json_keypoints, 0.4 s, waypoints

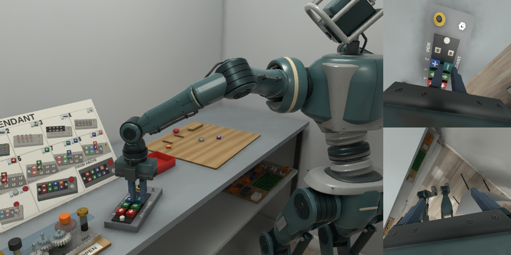R 358 -212 205, 0 0 -100, 0 -100 0, 110. L -85 698 52, 0 0 -100, -41 -91 0, 20. Base. Camera -919 695 549, 93 -17 -33, -18 -98 0
{"right": {"points": [358.2, -212.1, 324.7, 358.1, -147.2, 204.6, 358.2, -277.2, 204.7]}, "left": {"points": [-85.0, 698.7, 171.6, -93.3, 680.1, 51.7, -77.0, 716.3, 51.5]}, "base": [0.0, 0.0, 0.000]}

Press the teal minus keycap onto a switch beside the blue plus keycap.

{"left": {"points": [-81.2, 697.3, 173.6, -92.7, 671.8, 53.7, -70.2, 721.7, 53.4]}}
